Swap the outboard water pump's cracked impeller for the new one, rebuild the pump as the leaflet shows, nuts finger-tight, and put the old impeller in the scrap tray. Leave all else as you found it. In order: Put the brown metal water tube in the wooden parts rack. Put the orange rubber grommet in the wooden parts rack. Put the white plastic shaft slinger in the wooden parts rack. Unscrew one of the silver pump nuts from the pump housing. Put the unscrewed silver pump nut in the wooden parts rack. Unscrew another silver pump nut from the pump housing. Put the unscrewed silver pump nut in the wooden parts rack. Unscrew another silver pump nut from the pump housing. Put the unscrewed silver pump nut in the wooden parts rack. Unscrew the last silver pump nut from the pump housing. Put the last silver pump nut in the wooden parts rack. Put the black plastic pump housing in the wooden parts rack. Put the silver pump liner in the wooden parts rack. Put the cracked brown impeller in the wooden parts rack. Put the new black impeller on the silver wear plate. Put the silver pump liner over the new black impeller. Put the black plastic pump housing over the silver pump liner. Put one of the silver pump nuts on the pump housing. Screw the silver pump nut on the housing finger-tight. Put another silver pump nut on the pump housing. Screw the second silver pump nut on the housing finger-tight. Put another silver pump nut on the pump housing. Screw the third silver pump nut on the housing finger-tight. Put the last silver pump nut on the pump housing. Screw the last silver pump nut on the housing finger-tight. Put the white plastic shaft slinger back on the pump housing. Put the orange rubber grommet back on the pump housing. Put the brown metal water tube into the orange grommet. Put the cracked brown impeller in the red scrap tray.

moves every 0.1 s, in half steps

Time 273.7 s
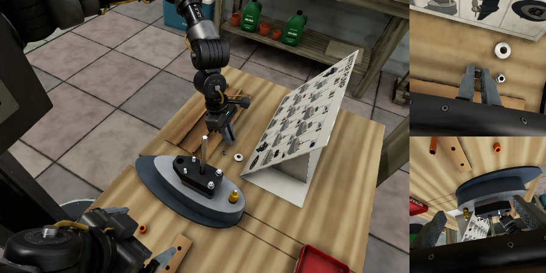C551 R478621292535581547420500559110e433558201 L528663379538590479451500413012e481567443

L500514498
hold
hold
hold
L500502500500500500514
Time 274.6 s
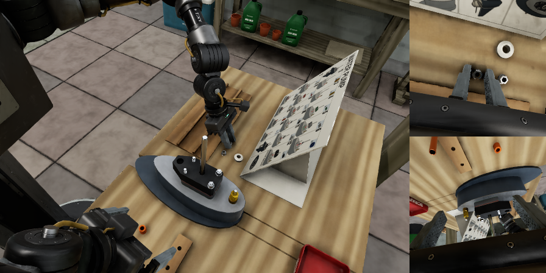C551 R478621292535581547420500559110e433558201 L528665379538590479451500413023e482568443

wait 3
L500498500
R500502500e502498500 L500492500e499498504
Re502496500 L500484500e498488502
Re504496501 L498476500e500478500
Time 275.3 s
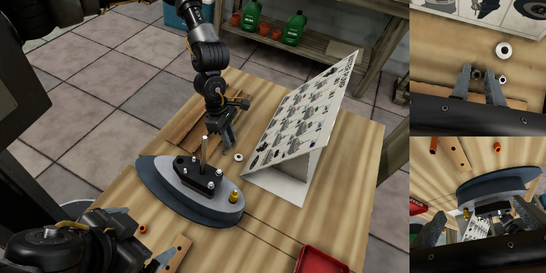C551 R478621292535581547420500559110e433557201 L528664379538590479451500413023e481567443

Re502496500 L498470500e500470500
Re502494500 L500464500e500462500
Re502492500 L500460500e500458500
Re502490500 L500456500e500456500
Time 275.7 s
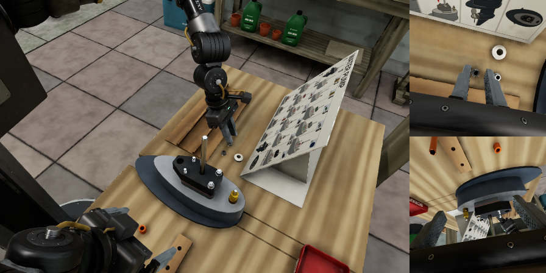C551 R478621292535581547420500559110e433556201 L528657379538590479451500413023e481560443

Re500492500 L498458500e500460500
Re500494500 L500460500e498464502
R500498500e500492502 L500464500e500464500
Re500492502 L500470500e500468498
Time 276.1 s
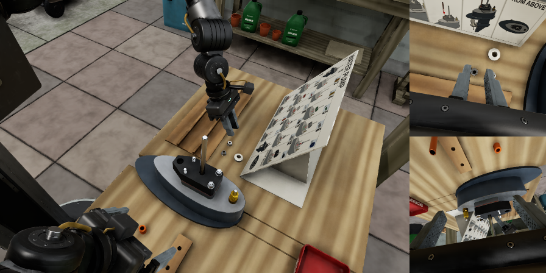C551 R478621292535581547420500559110e433554201 L528648379538590479451500413023e481552443

Re500494502 L500478500e500476498
R500498500 L500486500
hold
hold
